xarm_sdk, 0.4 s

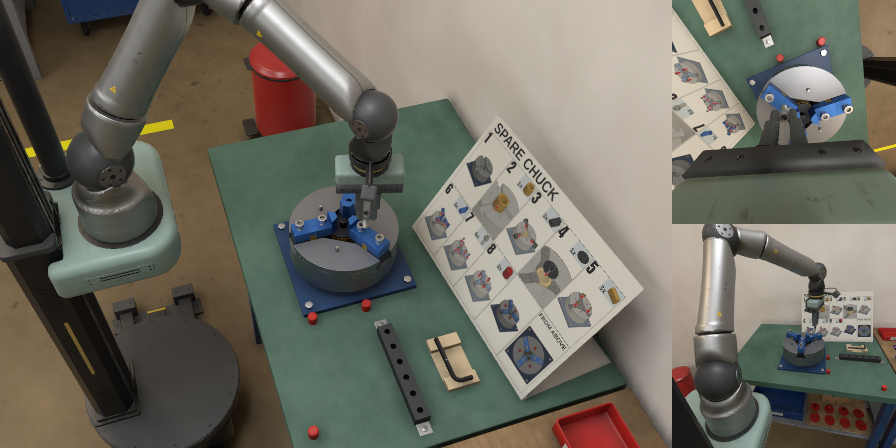R 466 -236 199, 0 -1 -100, -96 28 -1, 13. Base. Camera 156 -968 1140, 21 59 -78, 95 -31 1
arm.set_servo_cartesian([465.6, -236.4, 199.2, -179.7, -0.2, -106.5])
arm.set_gripper_position(103)
base.move(0.0, 0.0, 0.0)

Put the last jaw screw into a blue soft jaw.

arm.set_servo_cartesian([466.5, -151.9, 194.2, -179.8, -0.1, -119.3])
arm.set_gripper_position(0)
base.move(0.0, -0.1, 0.0)
